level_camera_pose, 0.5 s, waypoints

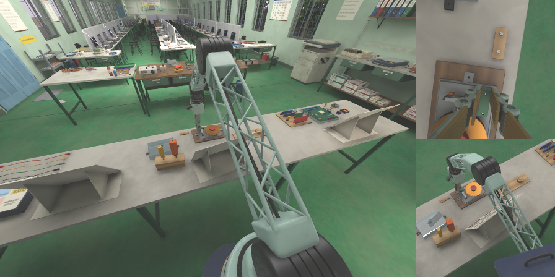R -88 745 958, 0 100 0, -30 0 95, 22. Camera 810, 0 68 73, 100 0 0
R478686490500600500470500595022

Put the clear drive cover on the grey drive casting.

R478686490500600500470500595037
